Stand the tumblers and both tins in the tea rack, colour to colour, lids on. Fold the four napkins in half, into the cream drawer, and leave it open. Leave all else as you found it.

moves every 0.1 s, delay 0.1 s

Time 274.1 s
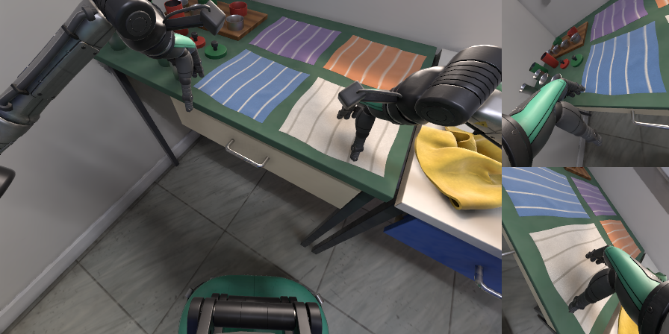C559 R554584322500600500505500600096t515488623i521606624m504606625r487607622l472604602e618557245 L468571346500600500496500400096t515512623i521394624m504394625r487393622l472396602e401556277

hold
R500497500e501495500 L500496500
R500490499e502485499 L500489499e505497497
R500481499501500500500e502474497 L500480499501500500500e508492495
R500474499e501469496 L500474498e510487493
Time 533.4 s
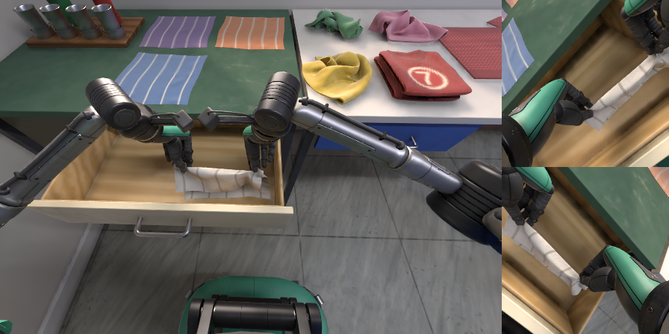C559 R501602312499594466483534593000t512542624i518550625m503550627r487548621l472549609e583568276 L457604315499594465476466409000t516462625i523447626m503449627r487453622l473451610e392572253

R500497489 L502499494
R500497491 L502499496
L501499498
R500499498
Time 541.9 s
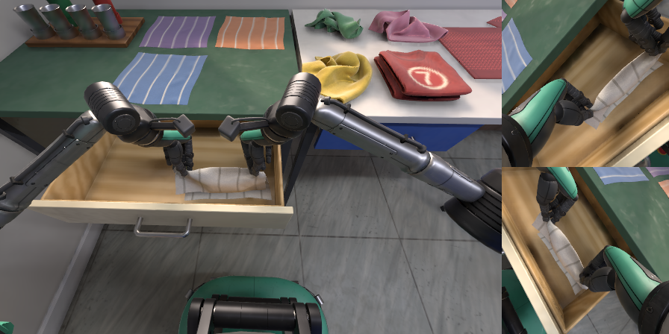C559 R501601309499594465454530583000t512542624i517549625m503551627r487548621l472549609e589568272 L458604313499594465476466409000t516462625i523447626m503449627r487453622l473451610e391572252

R500503500497502499500 L500503499
R500503500497503499500 L500503499499501500500
R500503499497503499500 L500504498
R500503499497503499500 L500504498499501499500
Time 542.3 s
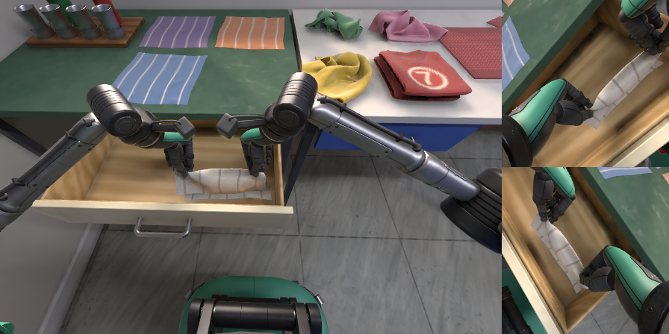C559 R501602309499592461457535583000t512542624i517549625m503551627r487548621l472549609e588568273 L458606312499593465476465409000t516462625i523447626m503449627r487453622l473451610e392573252

R500503499496503499500 L500504498
R500503500496503498500 L500503498499501500500
R501503500496503498500 L500504499
R500504500497503499500e498498503 L500504499499501500500
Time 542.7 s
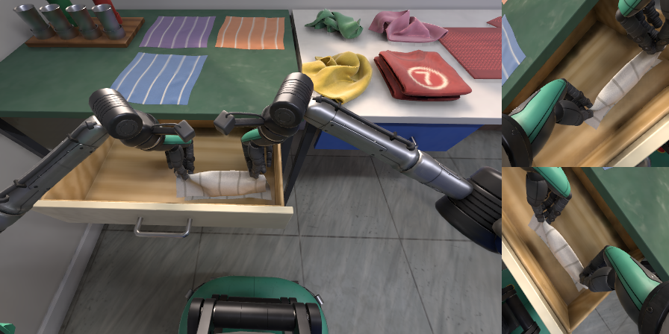C559 R501603309499590457461539583000t512542624i517549625m503551627r487548621l472549609e587569273 L458607312499593464474464410000t516462625i523447626m503449627r487453622l473451610e391573251

R500504500497503499500 L500504500
R500504500497503499500 L500503500
R500503499497502499500 L500502500
R500502499498502499500 L500502499499501500500
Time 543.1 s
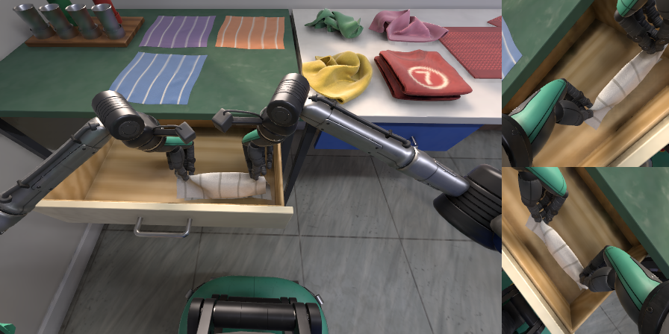C559 R501605309499588453465544583000t512542624i517549625m503551627r487548621l472549609e586568274 L458608312499593463474464410000t516462625i523447626m503449627r487453622l473451610e391573251

R501501499
hold
hold
hold
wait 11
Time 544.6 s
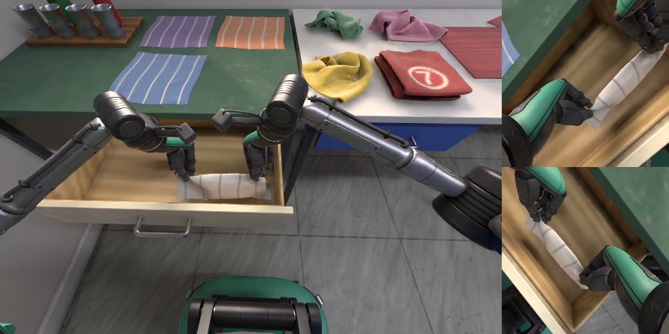C559 R501605308499588452466545583000t512542624i517549625m503551627r487548621l472549609e586569274 L458609312498593462473463411000t516462625i523447626m503449627r487453622l473451610e392573251

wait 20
R500503502 L500502501
R500506504 L501505502
R500509506 L501509504
R500511507 L501510504
R499512507501500500500 L501510504
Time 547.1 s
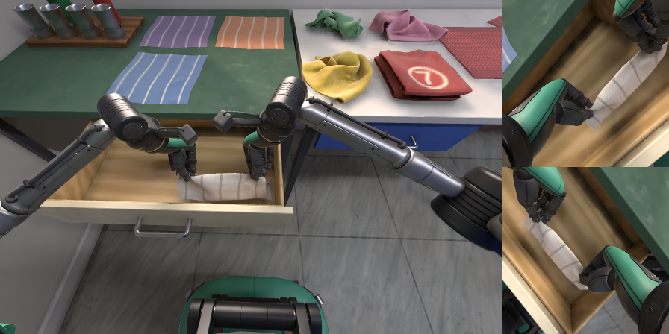C559 R501607310499588452466545583000t512542624i517549625m503551627r487548621l472549609e585569274 L458611312498593462473463411000t516462625i523447626m503449627r487453622l473451610e392574251

R499512508503501500500 L501509504501500500500
R500510508504501500500 L500508505
R501510508503502499500 L500508504
R501510509503502499500 L499509505501500500500
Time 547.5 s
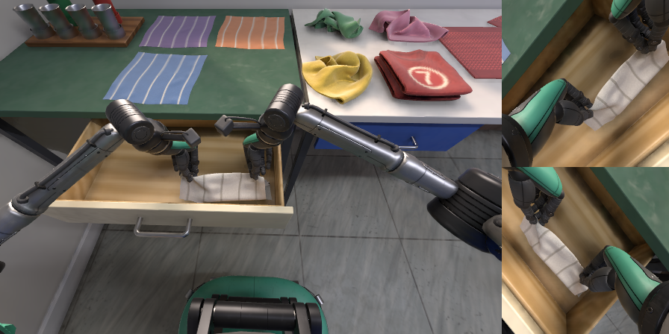C559 R501613314499589455467542584000t512542624i517549625m503551627r487548621l472549609e584570273 L458615315498593463473464411000t516462625i523447626m503449627r487453622l473451610e393575251

R499510509504502499500 L500509505
R500510509504501499500 L500509505
R500511509504501500500 L501508505501499500500
R501511510504501500500 L500508505
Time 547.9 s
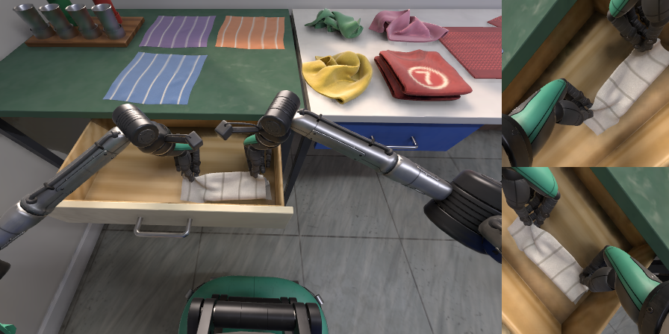C559 R501617318499591459470539587000t512542624i517549625m503551627r487548621l472549609e583571273 L459619317498593463473464411000t516462625i523447626m503449627r487453622l473451610e395576251

R502511510504502499500 L500508505501500500500
R501510509503502499500 L500508504
R500510509503501499500 L500508504502500500500
R500508507503501500500 L500506504
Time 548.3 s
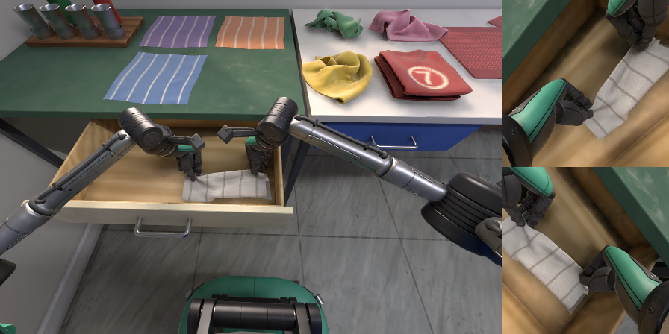C559 R501621322499593463472535589000t512542624i517549625m503550627r487548621l472549609e582572273 L459622319498593464473465410000t516462625i523447626m503449627r487453622l473451610e396577251

R500506505 L500505503
hold
R500501501501500499500
hold
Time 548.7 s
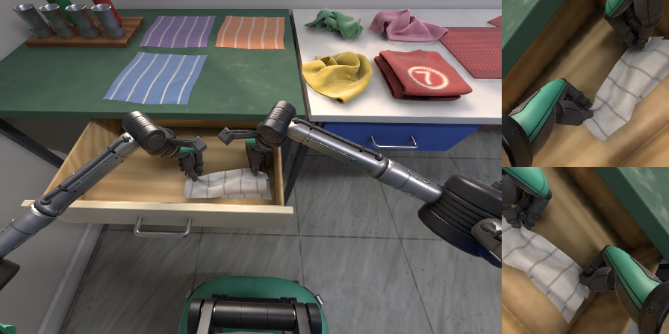C559 R501624324499594465473533590000t512542624i517549625m503550627r487548621l472549609e582573273 L459624320499594466474466410000t516462625i523447626m503449627r487453622l473451610e396578251

hold
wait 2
R500499501501500500500
R500499503503500500500 L500499500501499500500
R500499504504501500500 L500499500502499500500
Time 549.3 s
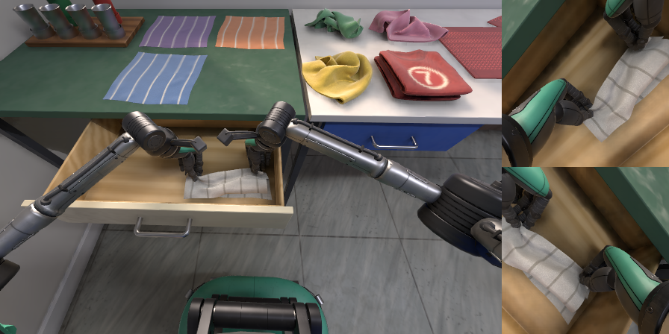C559 R501624324500594466473532591000t512542624i517549625m503550627r487548621l472549609e582573273 L459624320499594466474467410000t516462625i523447626m503449627r487453622l473451610e396578251

R500499505505501500500 L501500500502499500500
R500498505505500500500 L501501500502499500500
R500498504505500500500 L501501500502498500500
R500499504505500500500 L500501501502498501500
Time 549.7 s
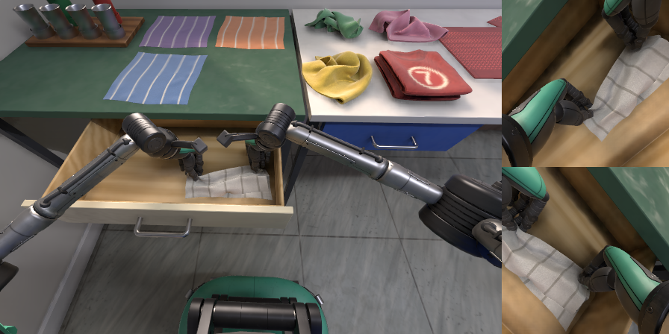C559 R501623326499596472473527593000t512542624i517549625m503550627r487548621l472549609e582573273 L459624320499595468475469408000t516462625i523447626m503449627r487453622l473451610e396578250

R500499504505501500500
R500499505506501499500 L500500501502499500500
R500499505506501499500 L500501501502498500500
R500500505505500500500 L500501500502498501500
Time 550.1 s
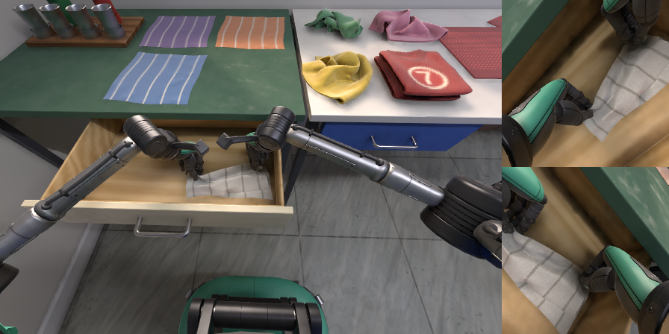C559 R501623328500598479474520595000t512542624i517549625m503550627r487548621l472549609e583573272 L459625320499596470477471407000t516462625i523447626m503449627r487453622l473451610e396578250

R500500505505500500500 L501500500502499501500
R500500504504500500500 L500500500502499500500
R500499503504501500500 L500500500
R501499502
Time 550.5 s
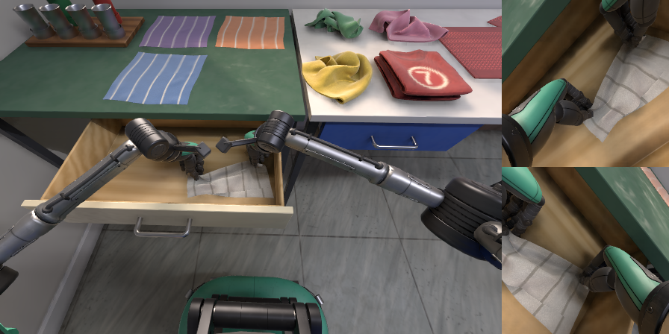C559 R501623330500599486474514596000t512542624i518549625m503550627r487548621l472549609e583573272 L459625321499596473479474406000t516462625i523447626m503449627r487453622l473451610e396578249

R501500501
hold
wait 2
Rt505521491i502488495m501492495r500501501l500501501 Lt501476490i497514494m502507495r500498500l499498500
Rt504507497i503499499m501502498r500509501l498507501 Lt500490496i498502498m501497498r500490501l498491501
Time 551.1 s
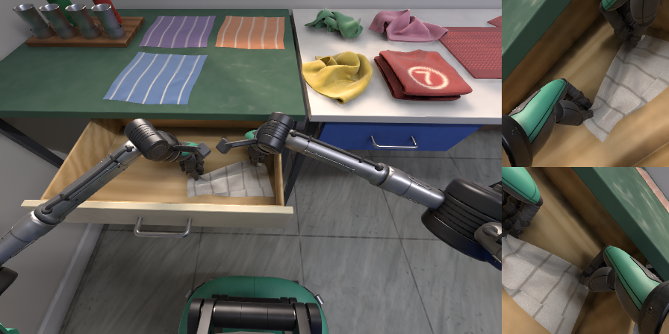C559 R501623331500599488475512596000t512542624i518549625m503550627r487548621l472549609e583573272 L459625321500596473480474406000t516462625i523447627m503449627r487453622l473451610e396578249

Rt503490499i501514501m501511498r500513501l499515501 Lt499508499i499489500m501488500r500486500l498483501
Rt502484500i500517501m501515499r500514500l500517500 Lt499515499i499485499m500485499r500486499l499482500
Rt502482501i500515501m501514500r501508499l501510499 Lt499518500i499485499m500486499r501492499l501487499
Rt500491501i501508500m500507500r500508499l501506499 Lt499509500m500490499r501491500
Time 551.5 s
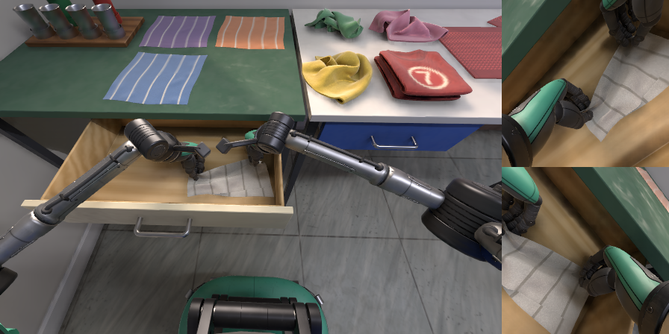C559 R501623331500599488475512596011t515535624i520559626m504561625r487560622l471563610e583573272 L459625321500596473480474406014t516467624i521438626m504438626r487439622l471435610e396578249

Rt500498500r500505500l501503500 Li500493500m500494500l501497499
Lm500496500r500496500
hold
Lm500498501
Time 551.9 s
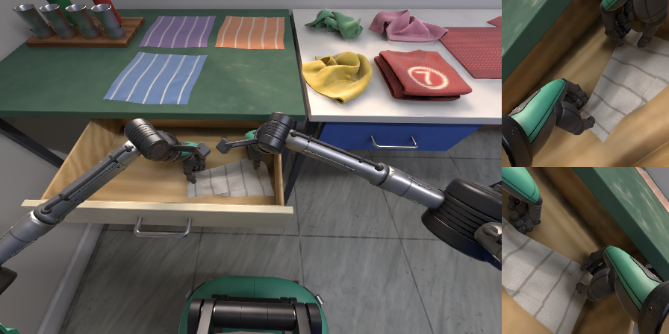C559 R501623331500599488475512596026t515526624i521567626m504568625r487568622l472570609e583573272 L459625321500596474480474406032t515476624i521430625m504429624r488430622l472428609e395578249

hold
Lm500499501
Li500498501m500500501
L500501500
Li501499501m500500501
Lm500500501
hold
L500502499500500501500i500499501m500500501
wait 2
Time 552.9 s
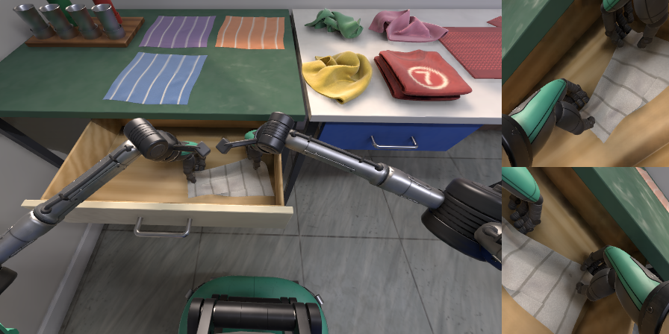C559 R501623331500599488475512596026t515526624i521567626m504568625r487568622l472570609e583573272 L459625321499597474480475405031t515476624i521430626m504430626r488430622l472428609e395578249

R500496500 L500499499i500499500
R500493500e501494503 L500496499
R500489499 L499491499
R499487498 L499486499i500501499m500501499
